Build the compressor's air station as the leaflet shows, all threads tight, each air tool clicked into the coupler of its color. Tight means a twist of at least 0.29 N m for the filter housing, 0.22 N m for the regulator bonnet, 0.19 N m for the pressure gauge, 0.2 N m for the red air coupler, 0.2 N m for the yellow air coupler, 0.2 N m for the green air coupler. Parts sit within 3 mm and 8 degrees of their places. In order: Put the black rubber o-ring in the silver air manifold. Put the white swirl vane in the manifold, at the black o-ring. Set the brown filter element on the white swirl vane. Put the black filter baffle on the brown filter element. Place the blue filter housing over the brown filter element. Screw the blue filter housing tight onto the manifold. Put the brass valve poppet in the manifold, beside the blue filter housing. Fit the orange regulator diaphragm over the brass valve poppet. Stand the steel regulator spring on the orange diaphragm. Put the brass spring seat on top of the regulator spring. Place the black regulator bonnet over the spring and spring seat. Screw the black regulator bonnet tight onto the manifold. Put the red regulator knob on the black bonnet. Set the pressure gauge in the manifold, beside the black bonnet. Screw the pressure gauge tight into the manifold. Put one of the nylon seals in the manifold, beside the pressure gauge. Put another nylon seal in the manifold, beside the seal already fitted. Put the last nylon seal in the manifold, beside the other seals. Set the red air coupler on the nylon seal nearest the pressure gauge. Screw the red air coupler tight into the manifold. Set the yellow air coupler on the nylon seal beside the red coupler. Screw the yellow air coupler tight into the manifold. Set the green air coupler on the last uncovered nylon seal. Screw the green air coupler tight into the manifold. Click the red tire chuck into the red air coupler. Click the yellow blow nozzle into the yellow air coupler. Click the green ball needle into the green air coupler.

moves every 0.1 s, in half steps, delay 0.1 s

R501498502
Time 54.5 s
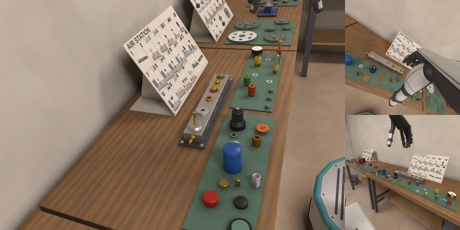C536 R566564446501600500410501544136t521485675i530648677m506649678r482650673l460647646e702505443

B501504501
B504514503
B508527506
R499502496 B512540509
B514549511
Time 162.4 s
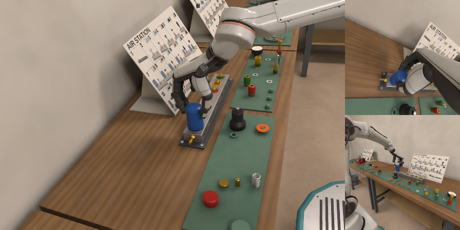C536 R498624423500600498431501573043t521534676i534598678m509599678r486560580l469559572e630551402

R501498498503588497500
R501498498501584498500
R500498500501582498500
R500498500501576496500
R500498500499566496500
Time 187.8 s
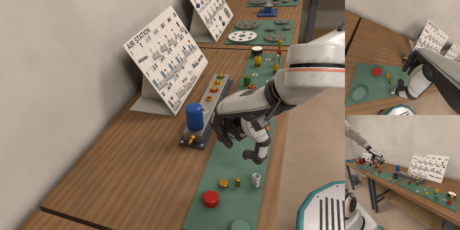C536 R522623370499600500438500578017t524539655i525592657m509562605r486557594l469556584e640550395

R503572503
R502560501
R502546501
R502528501
hold
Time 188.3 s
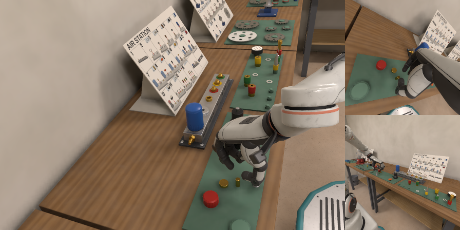C536 R522640370500600499438501578014t524541654i524591657m509562605r486557594l469556584e637550394

hold
Rt500497500i501497499r500500499l501500500
Rt500500499i501495498m500500496r500500496l501500497
Rt500501500i500500499m500500501r500499500l501500500
R500504500t500501500i499500500m500500501r500500501
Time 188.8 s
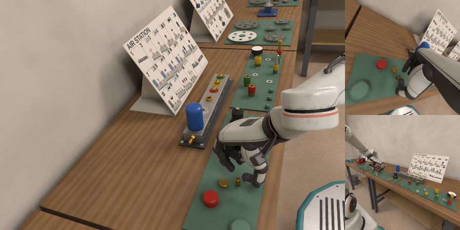C536 R522641370500600499438501578013t524541654i525588656m509562603r486557592l470556583e637550394

R500512500t500502501i499502501l500500502
R502520501
R502524501
R500524502
R500518502
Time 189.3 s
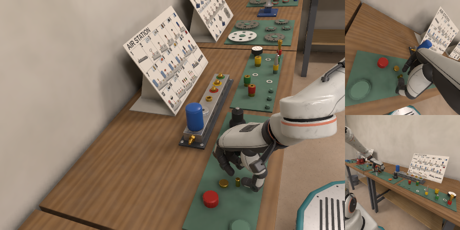C536 R522646370500600499438501578012t524543655i525590657m509562605r486557594l470556584e636550393

R500508502
R502502501500500500500
hold
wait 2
Rt500505500i501495500
hold
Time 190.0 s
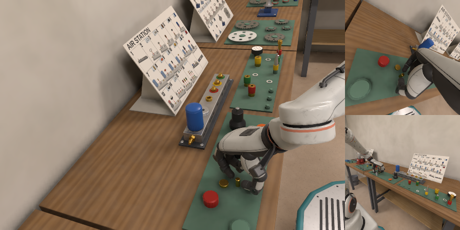C536 R522648370500600499438501578012t524543655i525590657m509562605r486557594l470556584e635551393

Ri501495500
Rt500503500i500495500
Ri500495500
Rt500503500i500495500
Rt500503500i501495500
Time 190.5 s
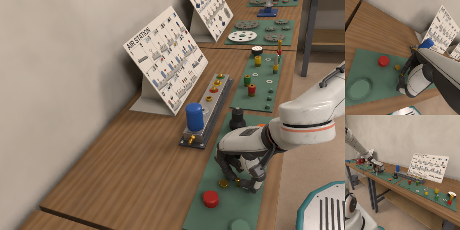C536 R522648370500600499438501578002t524549655i526582657m509562605r486557594l470556584e635551393

Rt500504500i501495500
Rt500501499i500498499
Rt500503497i500497497m500500497r500500496l500500497
Rt501504497i501496497m500500495l501501496
Rt501505498i501495498r500500496
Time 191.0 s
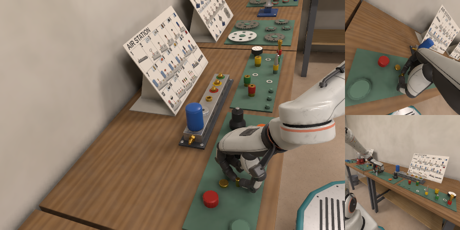C536 R522648370500600499438501578000t524550654i526579657m509562603r486557592l470556583e635551393

Rm500500495r500500496l501501496
Rm500500496r500500496
Rm500500496r499500496l500501497
Rm500500496r499501496l500501497
Rm500500496r500501496l500501497
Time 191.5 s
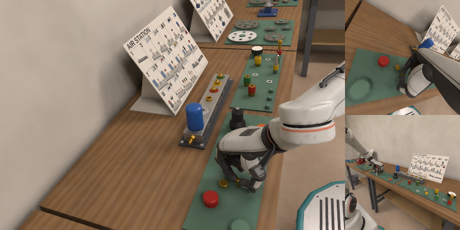C536 R522648370500600499438501578000t524551654i526579657m509562596r486557586l470558577e635551393

Rm500500496r500501496l500501497
Rm500501496r500501497l500501497
hold
R500496502m500502498r499502498
R500490502
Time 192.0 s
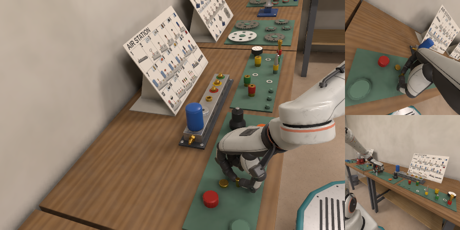C536 R522648370500600499438501578000t524551654i526579657m509563590r486559581l469559573e635551393

R502484501
R502480501
R502478501
R500478502
R500482502
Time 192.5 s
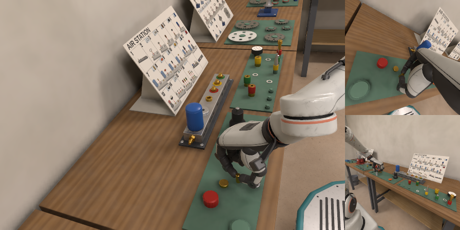C536 R522643371500600499438501578000t524551654i526579657m509564589r485560580l469559572e636550393

hold
hold
hold
hold
R502482500
R502462501
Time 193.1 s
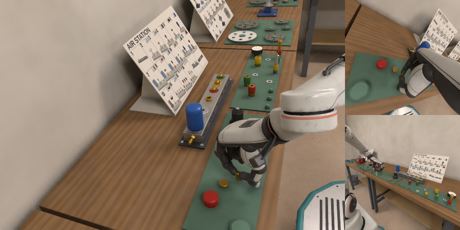C536 R522642371501600499438501578000t524551654i526579657m509564589r485560580l469559572e636550394

R500440508500498500500
R496430517500496500500
R491432541500492500500
R487446567500486500500
R480466589500482502500
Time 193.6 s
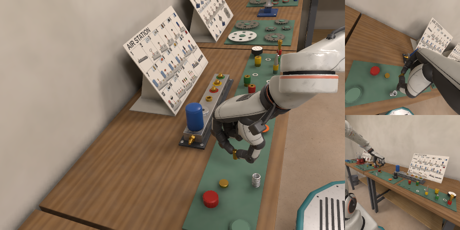C536 R520626377500600499434501575000t524551654i526579657m509564589r485560580l469559572e640549396

R478478598500480502500
R478484606500480502500
R478484606503478503500
R477482609503478505500
R478484606501480504500
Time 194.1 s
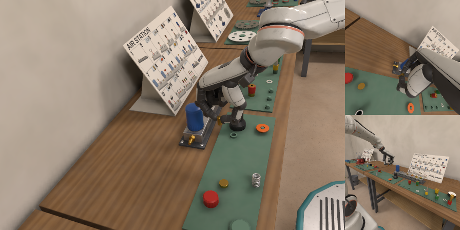C536 R514620404500600500420500560000t524551654i526579657m509564589r485560580l469559572e647549401

R477484609501480504500
R476484607501478504500
R476488605503480505500
R478496594503482505500
R484522578501484504500
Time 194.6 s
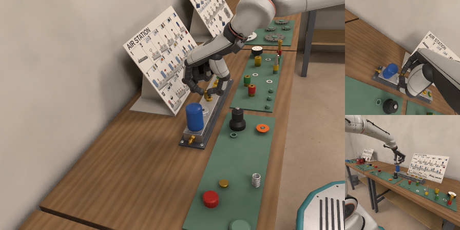C536 R507617432498600500410498543000t524551654i526579657m509564589r485560580l469559572e644549403

R489550558501490504500
R496570534500496502500
R501572512500498502500
R500562502
R502544500
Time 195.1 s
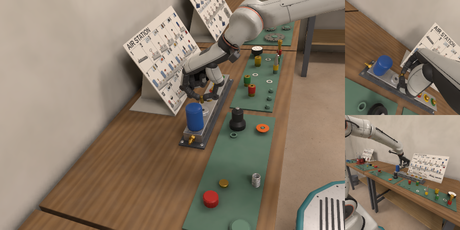C536 R505631443498600500407498536000t524551654i526579657m509564589r485560580l469559572e638550406

R501522498
hold
R502500500
hold
hold
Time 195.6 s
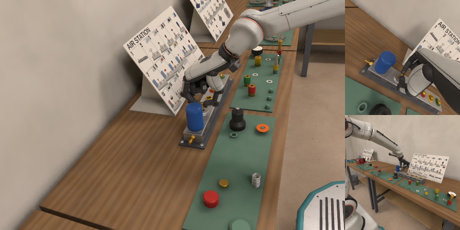C536 R505636442497600500407497536000t524551654i526579657m509564589r485560580l469559572e637550406

hold
R502502500
R502508500
R502514500
R502512500
R500506500
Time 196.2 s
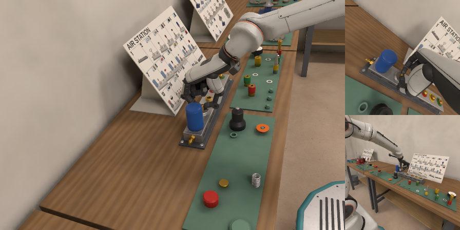C536 R505638442497600500407497536000t524551654i526579657m509564589r485560580l469559572e637550406

hold
Rt502504499i501495497r500501499
R502498500
Rt501503499i500496498
Rt500501500i500499500
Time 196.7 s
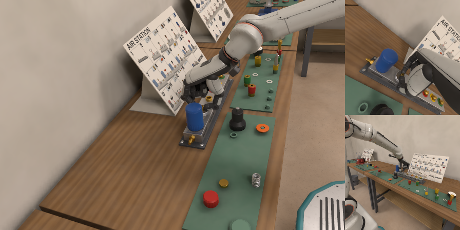C536 R505639442497600500407497536000t525550655i526579657m509564589r486560579l469559572e637550407

Rt499500500i500501501r500499500
Rt500499500i500502500
Rt500498499i500502499
Rt500497499i500502499
Rt500494500i499507500m500499502r500500502l500499502
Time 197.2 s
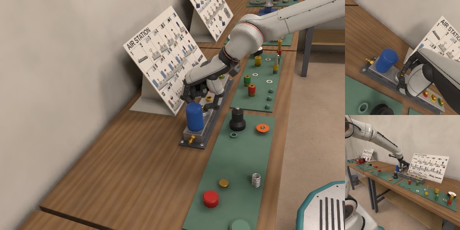C536 R505639442497600500407497536003t524548654i526581657m509564589r486560580l469559572e637550406

Rt500496500i499507500m500499508r500499502
Rt500498501m500499508r500498508l501497507
Rm500500509r500499506l501499504
Rt500501500m499499508r500499504l502497505
Rm500500503r500500503l501498504
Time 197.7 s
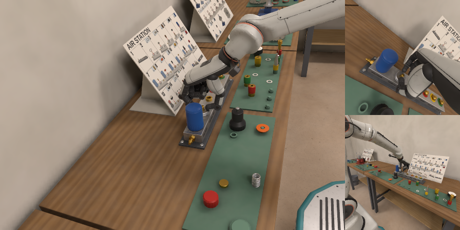C536 R505639442497600500407497536010t524544655i525589657m509563600r486558587l469557578e637550406

Rm500500503l501498504
Rm500500503r500500503
Rm500500503r500500503l500501502
R502494501m500500502r500500503
R502488501r500500503l500501502
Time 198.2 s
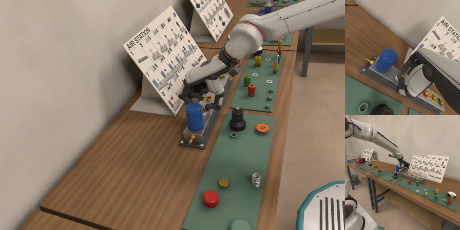C536 R505639442497600500407497536009t524545654i525589657m509562605r486557592l470555583e637550406

R502482501500500498500
R500480500499500496500
R500478500499500494500
R500478500
R502486500500500498500
